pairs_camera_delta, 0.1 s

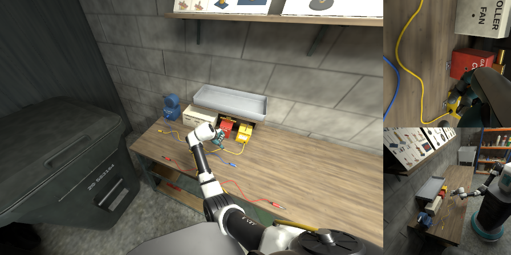R 180 103 747, 69 63 35, -3 -46 89, 14, tips 18 26 107, 17 68 108, 7 43 74, -10 40 66, -21 39 60. Base. Camera 676, 1 -73 -68

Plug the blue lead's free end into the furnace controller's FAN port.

position x=+14 y=+13 z=-11 rotation rx=+3.3 ry=+8.3 rz=+3.6 grip=+1 thumb thumb_x=-1 thumb_y=+1 thumb_z=+0 middle middle_x=+0 middle_y=+0 middle_z=+0 ring ring_x=+0 ring_y=+0 ring_z=+0 little little_x=+0 little_y=+0 little_z=+1 | base forward=+0 left=+0 turn_left=+0.0
